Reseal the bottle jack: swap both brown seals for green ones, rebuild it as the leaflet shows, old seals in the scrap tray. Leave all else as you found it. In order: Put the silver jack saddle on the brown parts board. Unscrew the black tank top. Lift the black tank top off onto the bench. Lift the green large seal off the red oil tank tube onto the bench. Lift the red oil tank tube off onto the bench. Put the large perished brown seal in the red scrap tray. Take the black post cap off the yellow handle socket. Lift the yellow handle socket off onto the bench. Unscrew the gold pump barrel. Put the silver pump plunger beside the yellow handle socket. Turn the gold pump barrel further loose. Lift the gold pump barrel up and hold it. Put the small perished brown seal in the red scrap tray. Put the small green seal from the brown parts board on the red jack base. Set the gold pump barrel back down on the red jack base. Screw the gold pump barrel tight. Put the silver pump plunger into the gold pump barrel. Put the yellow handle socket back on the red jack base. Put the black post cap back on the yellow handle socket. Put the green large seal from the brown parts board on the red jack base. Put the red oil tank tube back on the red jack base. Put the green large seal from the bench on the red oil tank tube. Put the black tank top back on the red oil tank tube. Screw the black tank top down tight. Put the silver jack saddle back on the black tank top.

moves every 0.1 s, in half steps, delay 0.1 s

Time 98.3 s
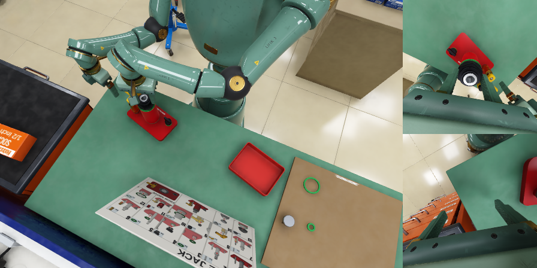C568 R404702384501600501581500441110e460665425 L454672354499600500400499506051e524629338

L502496501500428500500
L502496501500428500500
L502496501500432500500
L501496503500444500500
L499496502500458500500e498498499
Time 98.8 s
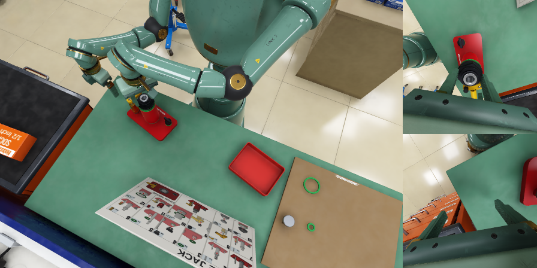C568 R404702384501600501581500441110e460665425 L452672353499600499416499445051e524626336

L499496502500476500500
L502498501
hold
hold
L499492502
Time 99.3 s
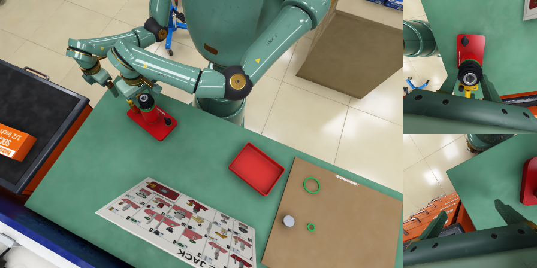C568 R404702384501600501581500441110e460666425 L451672353499600499425499433051e524625336

L499486502
L499480502
L501476503
L502472501
L502470501
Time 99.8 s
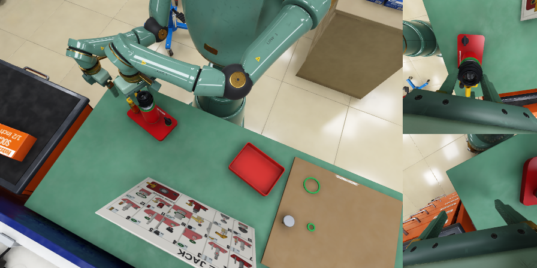C568 R404702384501600501581500441110e460666425 L451667354499600499425499434051e523623335

L500472500
L499472502
L499478502
L502482501
hold
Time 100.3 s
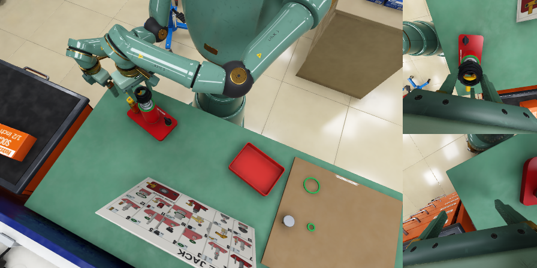C568 R404702384501600501581500441110e460666425 L451661354500600499425499434051e523619334

hold
L500498500
hold
L502498501
L513498495
L527500487
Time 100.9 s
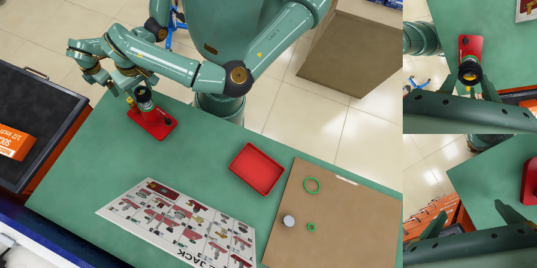C568 R404702384501600501581500441110e460666425 L451661353500600499425499434051e523618334

L542500478
L553498472
L560498466e554510464
L561504467
L559520473501496498500
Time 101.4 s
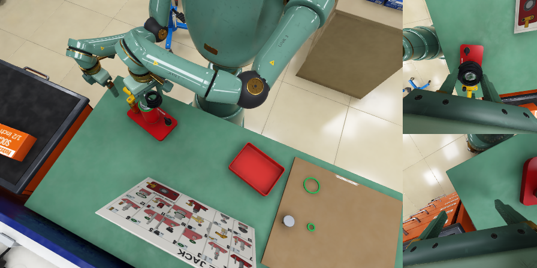C568 R404702384501600501581500441110e460666425 L462661347499600499425499434051e533619326

L558538476501492498500
L555546477501490498500
L556546480500490500500
L556544480500490500500
L556544480500490500500
